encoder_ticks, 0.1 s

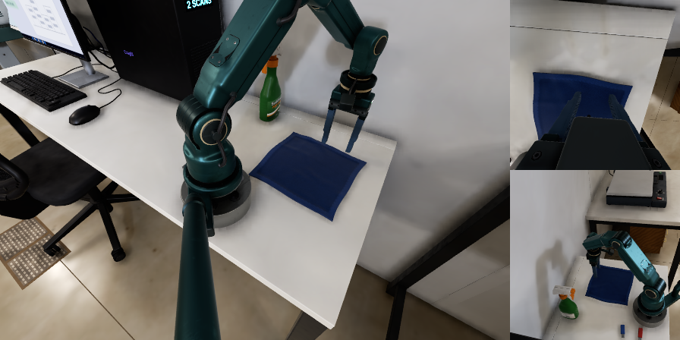R joints -22 37 90 0 54 -22, 315 83 46, 0 0 -100, 69 -72 0, 53. Camera 17 -321 408, 14 69 -71, 98 -20 0
1800,2464,3068,2049,2660,1797,53

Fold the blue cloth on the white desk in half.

1682,2397,3119,2048,2676,1931,26
